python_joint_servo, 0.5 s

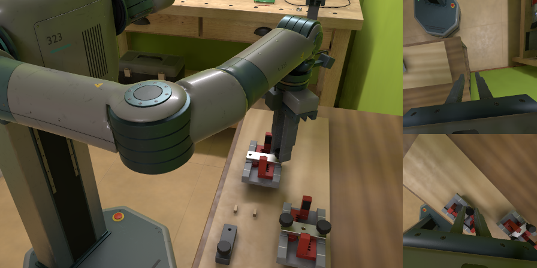R joints 92 1 -87 84 92 -93 -149, 576 117 87, 0 0 -100, 79 -62 0, 24. L joints 118 76 -102 107 102 -103 49, 491 501 186, 0 0 -100, -29 96 0, 33. Torso joints 642. Base. Camera 767 -527 608, -42 69 -59, 85 52 -1
right.servo_j([1.613, 0.022, -1.516, 1.472, 1.602, -1.626, -2.593])
right.gripper.move(0.024)
left.servo_j([2.064, 1.321, -1.774, 1.876, 1.772, -1.796, 0.862])
left.gripper.move(0.033)
torso.move(0.642)
base.move(0.000, 0.000, 0.000)

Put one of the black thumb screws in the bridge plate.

right.servo_j([1.626, 0.023, -1.539, 1.474, 1.619, -1.607, -1.526])
right.gripper.move(0.021)
left.servo_j([2.063, 1.322, -1.775, 1.878, 1.771, -1.794, 0.862])
torso.move(0.644)
